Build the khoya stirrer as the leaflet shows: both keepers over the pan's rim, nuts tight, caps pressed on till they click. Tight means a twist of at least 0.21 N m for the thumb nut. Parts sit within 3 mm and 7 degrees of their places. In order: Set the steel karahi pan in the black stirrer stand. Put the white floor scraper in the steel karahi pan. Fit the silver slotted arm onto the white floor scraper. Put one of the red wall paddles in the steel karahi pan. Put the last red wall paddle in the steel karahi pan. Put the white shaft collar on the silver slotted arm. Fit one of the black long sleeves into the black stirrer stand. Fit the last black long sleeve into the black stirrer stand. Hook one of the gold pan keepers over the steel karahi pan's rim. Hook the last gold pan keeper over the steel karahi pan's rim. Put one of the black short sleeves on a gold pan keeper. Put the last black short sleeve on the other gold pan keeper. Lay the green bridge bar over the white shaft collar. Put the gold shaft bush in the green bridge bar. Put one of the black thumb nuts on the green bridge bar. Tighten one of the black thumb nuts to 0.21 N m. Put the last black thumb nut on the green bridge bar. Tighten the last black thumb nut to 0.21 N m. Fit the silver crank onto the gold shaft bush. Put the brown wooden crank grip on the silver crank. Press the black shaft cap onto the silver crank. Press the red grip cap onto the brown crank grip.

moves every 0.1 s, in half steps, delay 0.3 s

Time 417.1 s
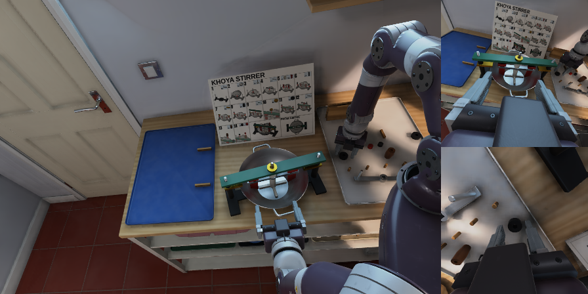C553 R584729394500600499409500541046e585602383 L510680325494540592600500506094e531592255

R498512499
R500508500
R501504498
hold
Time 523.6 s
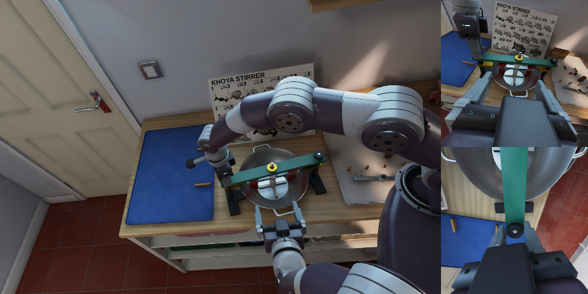C553 R471697360500600500543500410040e521595341 L510680325494540592600500506094e531592255

R501498498500400500500
R503498500500400500500
R502498497500400500500
R502498497500400500500
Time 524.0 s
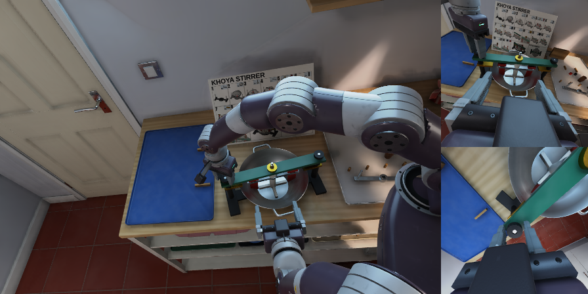C553 R471697359500600500593500464040e521595341 L510680325494540592600500506094e531592255

R501498498500400500500
R501498498500400500500
R501498498500400500500
R501498498500398500500
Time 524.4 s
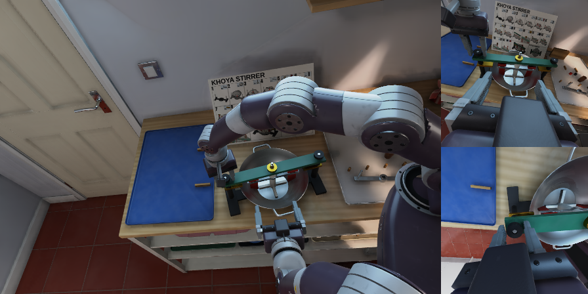C553 R471697359500600500593500538040e521595341 L510680325494540592600500506094e531592255

R503498500500400500500
R504498498500400500500
R502496497500400500500
R501496498500400500500
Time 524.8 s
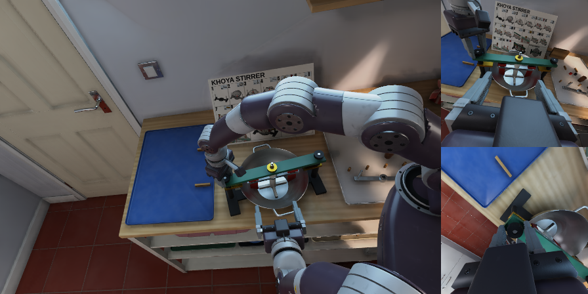C553 R471697359500600500542500591040e521595341 L510680325494540592600500506094e531592255

R501498498500400500500
R501498498500398500500
R502498497500400500500
R502498497502398501500
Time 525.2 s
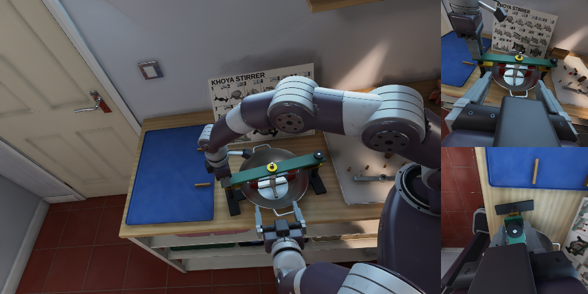C553 R471697359500600500469500595040e522595341 L510680325494540592600500506094e531592255

R502498497502398501500
R501496498500400500500
R503496500500400500500
R503498500500400500500
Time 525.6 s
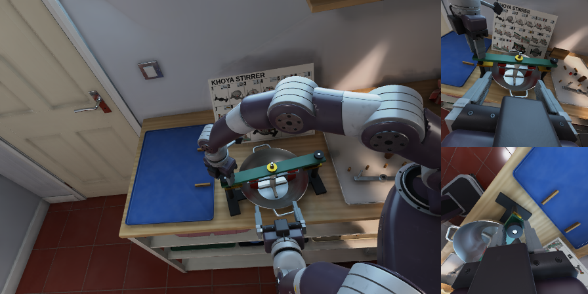C553 R471697359500600500412500548040e522595341 L510680325494540592600500506094e531592255

R501498498500400500500
R501498498500404500500
R502498497500420500500
R502498497500442500500
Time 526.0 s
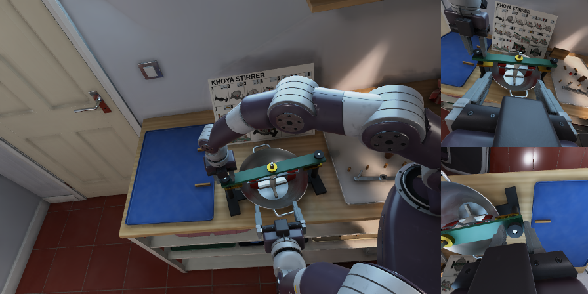C553 R471697359500600500403500475040e522595341 L510680325494540592600500506094e531592255

R501498498502468501500
hold
hold
R501496498500502500493
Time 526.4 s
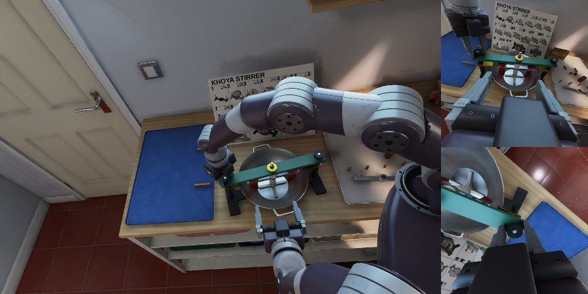C553 R471697359501600500433500425040e521595341 L510680325494540592600500506094e531592255

hold
R503498500500500500493
hold
hold
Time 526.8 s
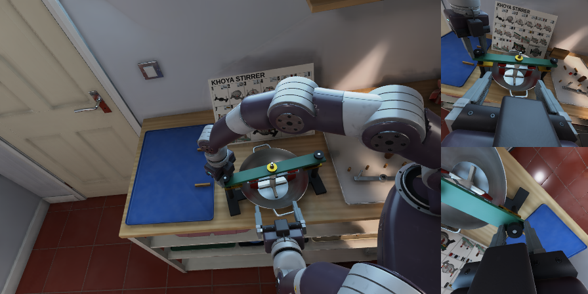C553 R471697359500600500437501422033e522595340 L510680325494540592600500506094e531592255

hold
R502498497500500500493
R502498497500504500504
R502498497500520500500
R501498498500538500500
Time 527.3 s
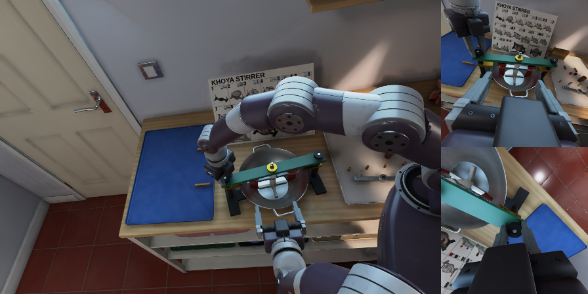C553 R471697359500600500437501422030e522595341 L510680325494540592600500506094e531592255

R501500498500560500500
R501500498500580500500
R501500498500588500500
R501500498500588500500
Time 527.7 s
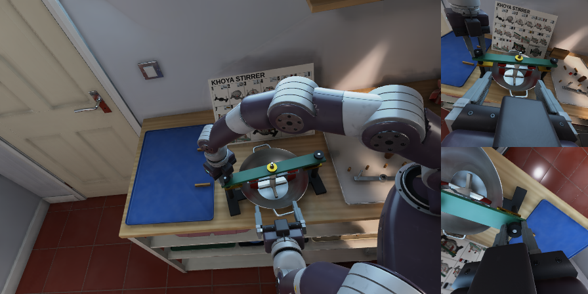C553 R471697359500600500423501436030e522595341 L510680325494540592600500506094e531592255

R501500498500588500500
R502500497500590500500
R502500497502590501500
R502500497502588501500
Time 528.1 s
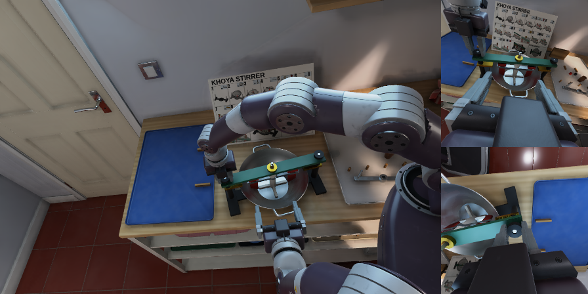C553 R471697359501600500400501495030e521595341 L510680325494540592600500506094e531592255

R502498497500588500500
R501500498499588502500
R501500498499588502500
R501500498500590500500
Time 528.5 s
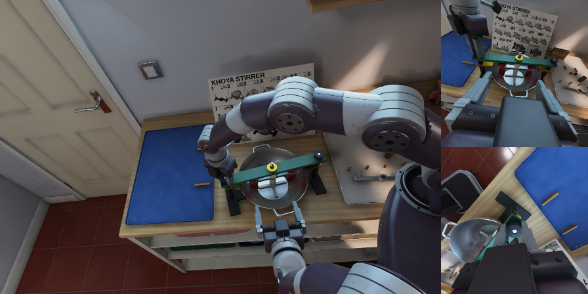C553 R471697359500600501419500558030e522595340 L510680325494540592600500506094e531592255

R501500498500588500500
R501498498500588500500
R501498498500590500500
R501498498500588500500
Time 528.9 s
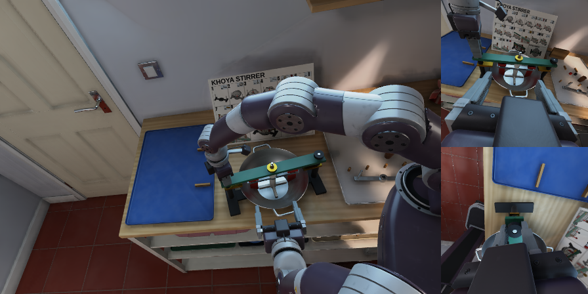C553 R471697359500600500471500596030e522595341 L510680325494540592600500506094e531592255

R501498498500588500500
R501498498502586501500
R501498498502570501500
R501498498500550500500
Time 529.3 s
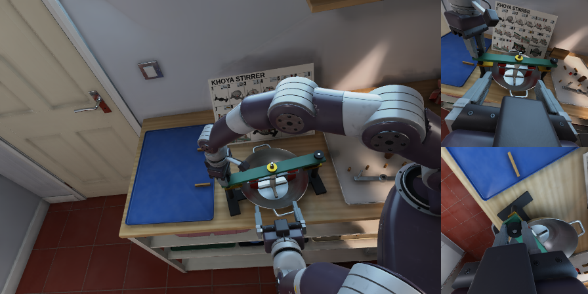C553 R471697359500600500537500593030e522595341 L510680325494540592600500506094e531592255

R501498498500528500500
hold
hold
R501498498500514500500
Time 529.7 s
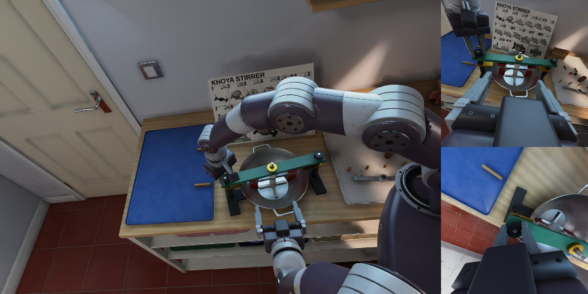C553 R471697359500600500574500567030e522595341 L510680325494540592600500506094e531592255

R501498498500532500500
R501498498500550500500
R501498498502562501500
R501498498502568501500
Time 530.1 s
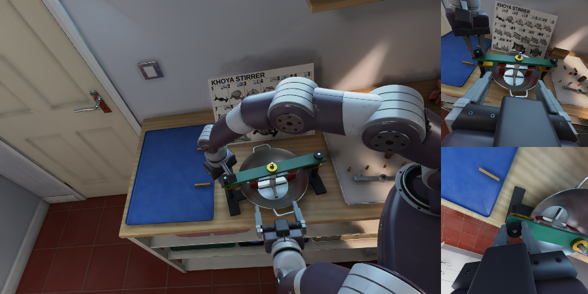C553 R471697359500600500580500560030e522595341 L510680325494540592600500506094e531592255

R501498498500566500500
R501498498500556500500
R501498498500540500500
R501498498500522500500
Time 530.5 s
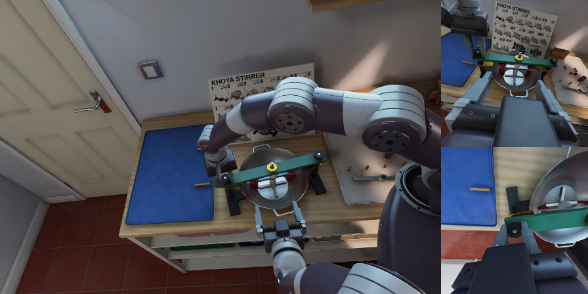C553 R471697359500600500598500518030e522595341 L510680325494540592600500506094e531592255

hold
hold
R501498498502514501500
R501498498502532501500
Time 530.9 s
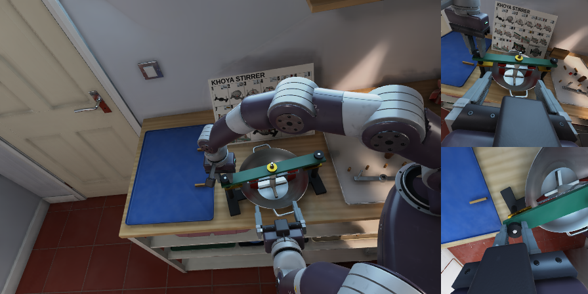C553 R471697359500600500600500493030e522596341 L510680325494540592600500506094e531592255

R502498497500550500500
R502498497500562500504
R502498497500570500500
R502498497500568500500
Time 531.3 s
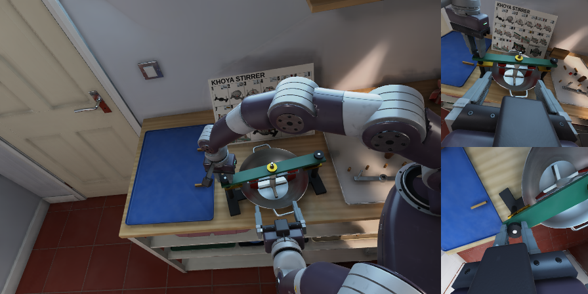C553 R471697359500600500597500477029e522595341 L510680325494540592600500506094e531592255

R501498498500558500500
R501498498500544500504
R501498498500524500504
hold
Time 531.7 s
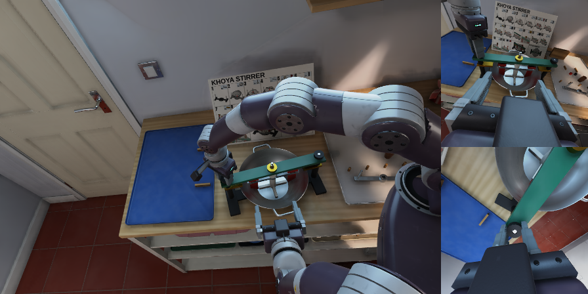C553 R471697359500600500576500435031e522595341 L510680325494540592600500506094e531592255

Re496492502
hold
hold
hold
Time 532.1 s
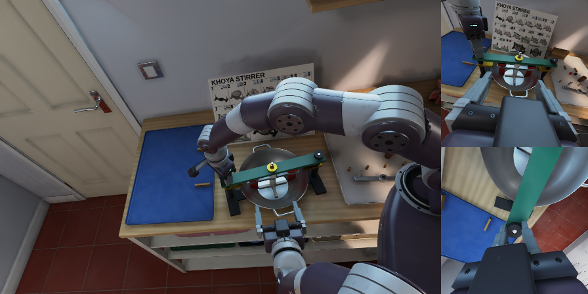C553 R471697359501600500566500425031e521596341 L510680325494540592600500506094e531592255

R501498498502510501500
R501498498502518501500
R501498498500526500500
R503498500500532500500
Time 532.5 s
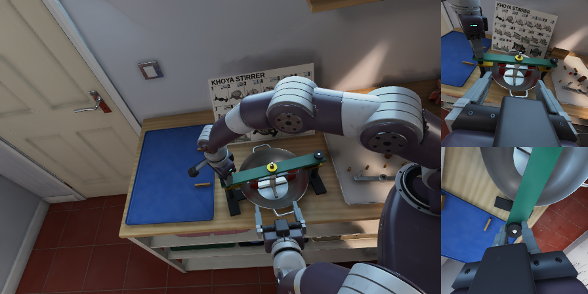C553 R471697359501600500566500425031e521595341 L510680325494540592600500506094e531592255

R503498500500530500500
R501498498500522500500
R500498497500512500500
hold
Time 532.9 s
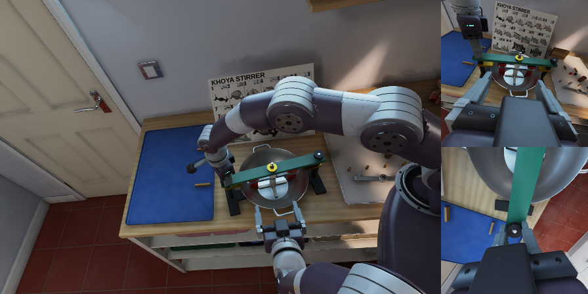C553 R471697359500600500550500414032e521595341 L510680325494540592600500506094e531592255

R501498498
hold
R501498498500500500515
R501498498500500500509
hold
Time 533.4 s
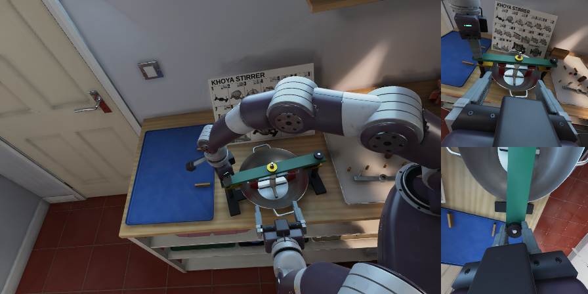C553 R471697359501600500544500410031e521595341 L510680325494540592600500506094e531592255

hold
hold
hold
hold
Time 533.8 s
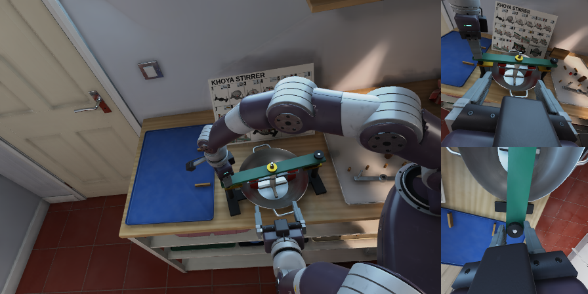C553 R471697359501600500544500410040e521595341 L510680325494540592600500506094e531592255

R501488498
R504476498
R507462498502498501500
R513454500500494500500
R522454505500488500500
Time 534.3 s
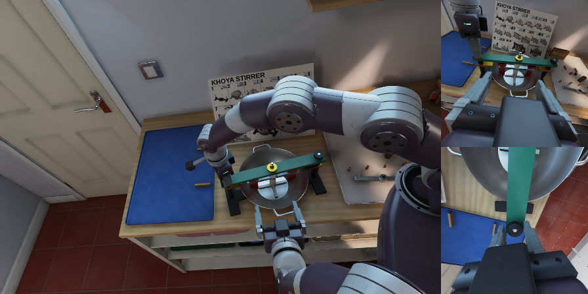C553 R471695359500600500544500410040e521595341 L510680325494540592600500506094e531592255

R534462509500482500503
R545474508500476500500
R551482507500470500494
R555488508500468497500
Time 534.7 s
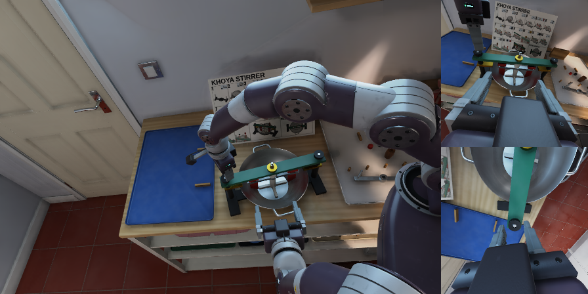C553 R474687360500600500549501413040e524587340 L510680325495540592600500506094e531592255

R557490509500468497500
R557492509500470500500
R557490509500470500500
R555492511500468497500
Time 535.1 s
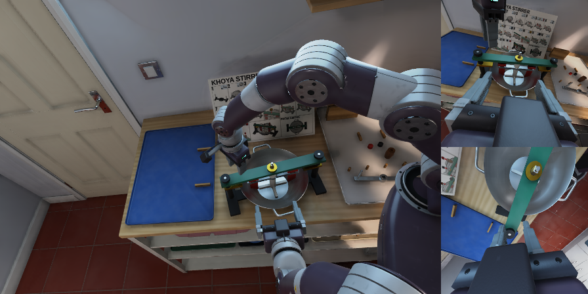C553 R485684363500600500567500426037e530579342 L510680325495540592600500506094e531592255

R554494510500468497503
R552498508500468500500
R553500507500468500495
R556500507501470498500
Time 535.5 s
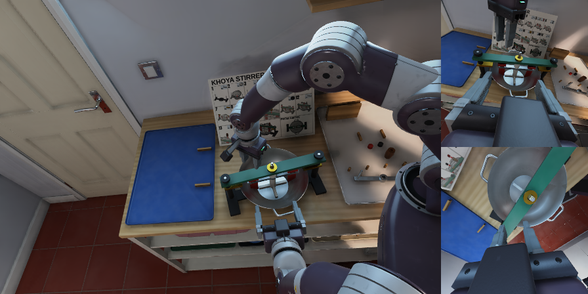C553 R496682365500600500583500444037e536573343 L510680325495540592600500506094e531592255

R557500505501470498500
R556500504500468500500
R555500505498468499500
R555500505500468497500
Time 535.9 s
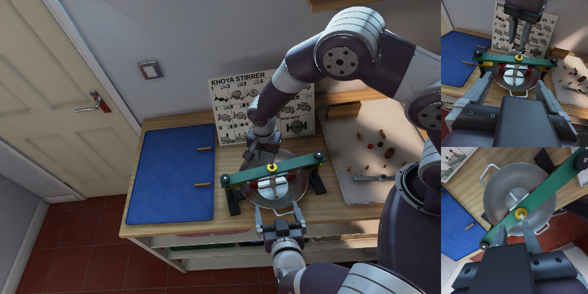C553 R508683367500600500594501465035e542569345 L510680325495540592600500506094e531592255

R555500505501470498500
R553500504501470498500
R553498504500468500500
R555500505500468500500
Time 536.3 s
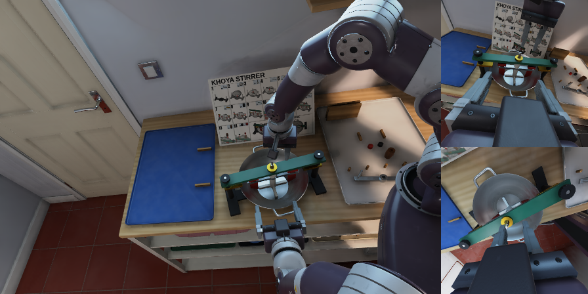C553 R519683369500600500599500488035e548566347 L510680325495540592600500506094e531592255

R556500507501470498500
R555500505501470498500
R556502504501468498500
R554502502501468498500
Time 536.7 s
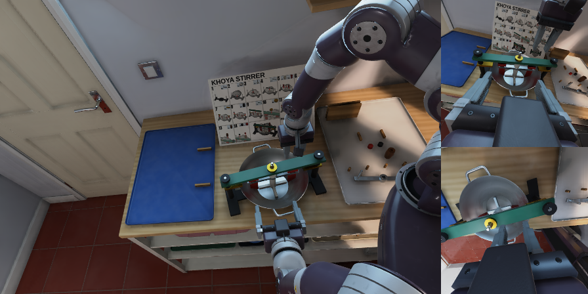C553 R531683370499600500599501512035e554564349 L510680325495540592600500506094e531592255

R552500503500470500500
R534500499498482499500
hold
R502498497501500498500
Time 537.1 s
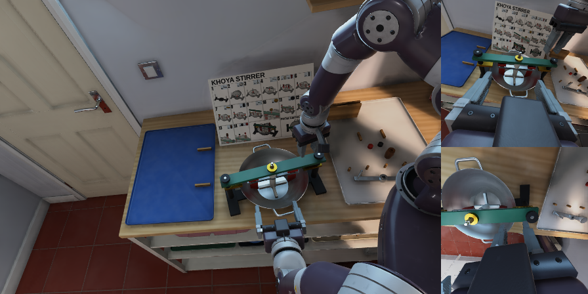C553 R542684372499600500594500535035e559562351 L510680325495540592600500506094e531592255

hold
hold
R524504499500486500503
R550510499500474500500
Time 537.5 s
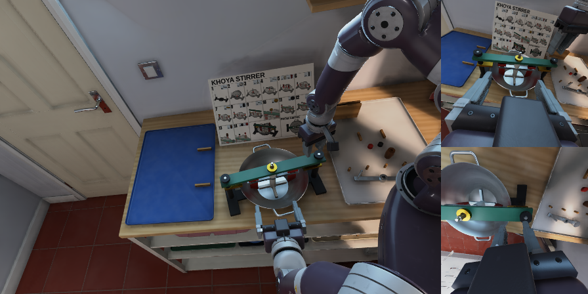C553 R545684372500600500592500540035e561562352 L510680325494540592600500506094e531592255

R561516497500470500495
R562518496500468500500
R562518493501468498500
R563518492501468498500
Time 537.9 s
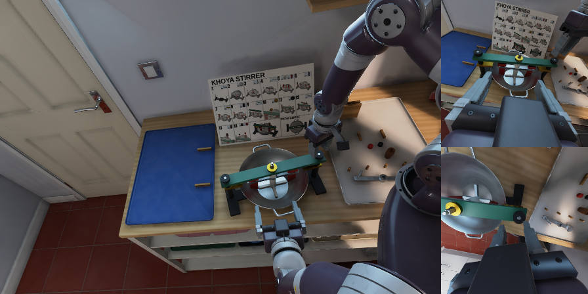C553 R551686372500600500586500550038e564562353 L510680325495540592600500506094e531592255

R560520492501468498500
R562522493500468500500
R563522494500468500500
R562520496500468500500
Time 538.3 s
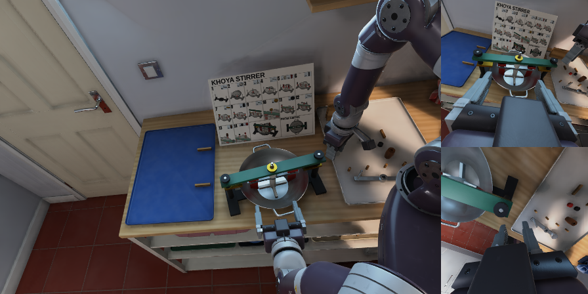C553 R564690371500600500572500569034e570564358 L510680325495540592600500506094e531592255

R559518496501468498500
R561518495501468498503
R561518495501468498500
R561518495501468498496
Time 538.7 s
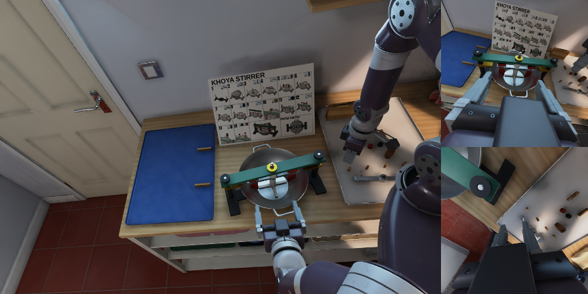C553 R577696370500600499553501585034e578568364 L510680325495540592600500506094e531592255

R558522495501470498500
R554528497501472498500
R548534497501476498506
R543540494501480498500
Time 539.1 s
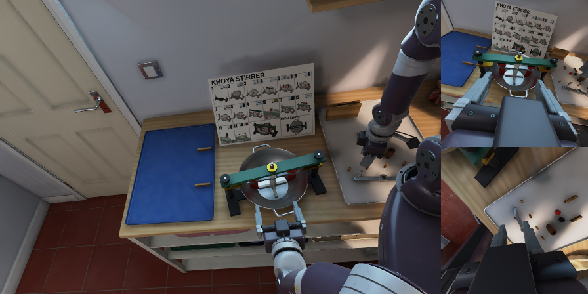C553 R590701369499600500532500595037e589574361 L510680325495540592600500506094e531592255

R535548495501484498500
R529554495501486498500
R521550496500490497500
R515542497501492498500
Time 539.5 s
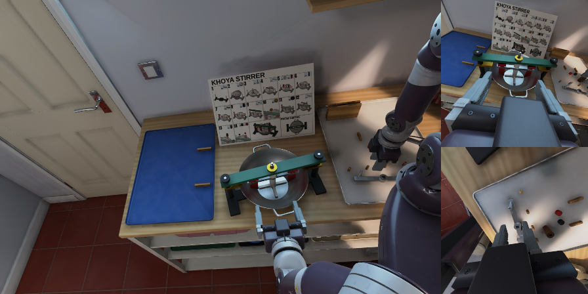C553 R600709368499600500516500599033e598581361 L510680325495540592600500506094e531592255

R510534497
R502528497501498498500
R501526498
R501524498
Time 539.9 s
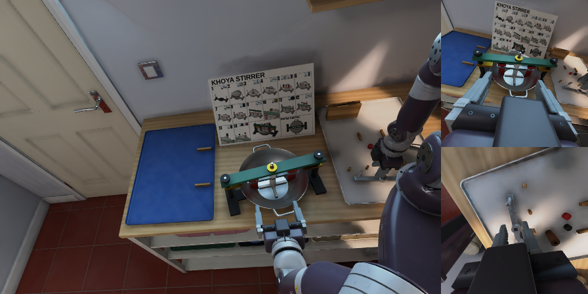C553 R604720368499600500508500600033e602593360 L510680325494540592600500506094e531592255

R501522496
R501516496
R500510497
R500506497
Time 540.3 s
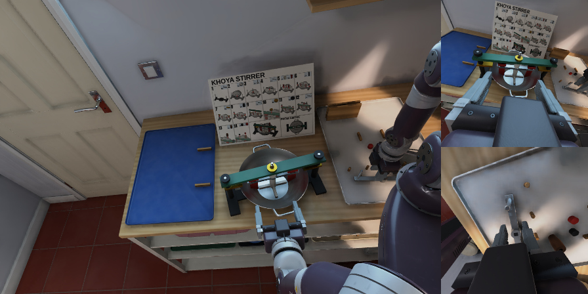C553 R604726368500600500508500600033e602599359 L510680325494540592600500506094e531592255

hold
R500500500
hold
hold
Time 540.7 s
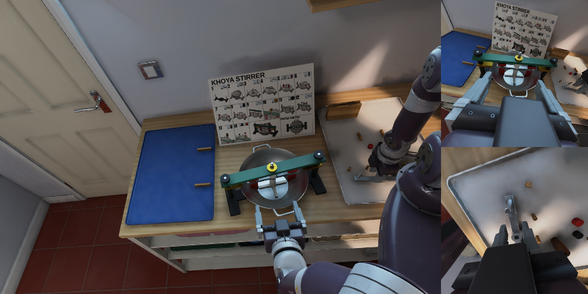C553 R604729367500600500508500600033e602602359 L510680325494540592600500506094e531592255

hold
hold
R500498497
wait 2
R500500497
R500502497
R500506497500502500500
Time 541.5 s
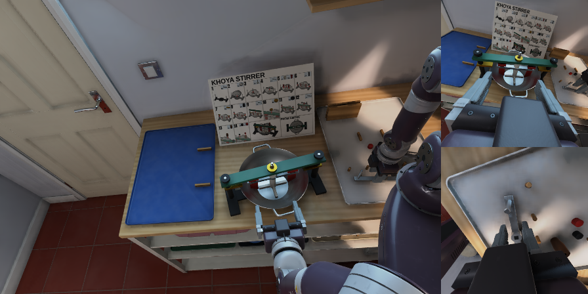C553 R604729368500600500508500600033e602602359 L510680325494540592600500506094e531592255

R498510496
R498512496
R501512498
R501512498
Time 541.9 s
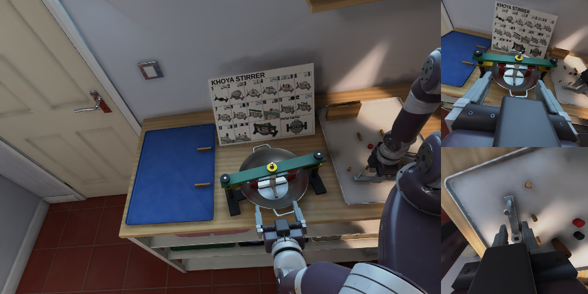C553 R604730368500600500509500600033e602603359 L510680325494540592600500506094e531592255

R501510498
R500508497
R500504497e500504510
Re500502510
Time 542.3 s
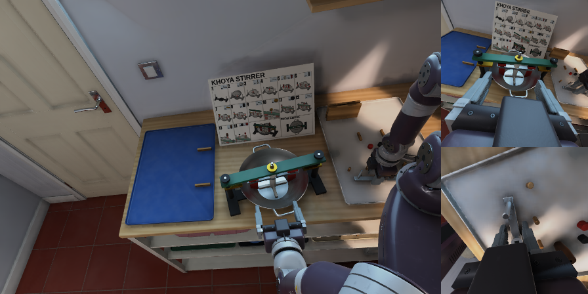C553 R604733368500600500509500600033e602606359 L510680325494540592600500506094e531592255

hold
hold
hold
R500498497500502500467
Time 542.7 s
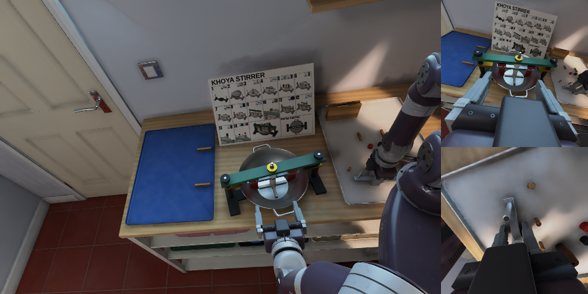C553 R604734367500600500509500600033e602607360 L510680325494540592600500506094e531592255

hold
hold
hold
hold
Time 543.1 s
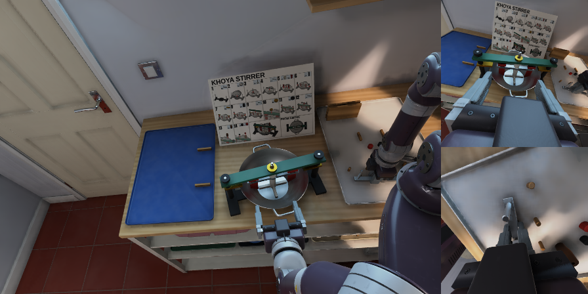C553 R604734367500600500509500600017e602607361 L510680325494540592600500506094e531592255

hold
R501496498e499496504
R501492498
R500486497
R498478499
R498468499
